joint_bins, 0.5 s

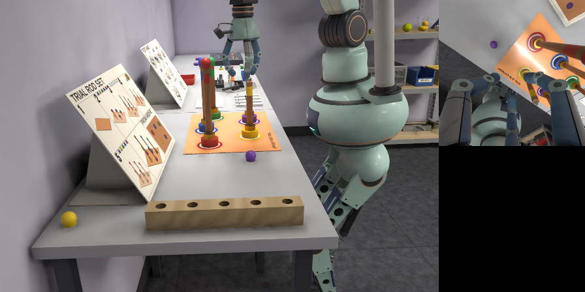R joints -33 6 119 -5 50 116, 319 206 238, 0 0 -100, 17 -98 0, 48, tips 0 -32 146, 28 16 147, -28 16 147. Torso joints 285. Base. Camera 391 1320 433, 1 -94 -35, -100 1 -4

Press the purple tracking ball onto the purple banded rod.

102 181 122 118 84 164 86 128 128 128 128 128 128 128 128 128 128 128 128 128
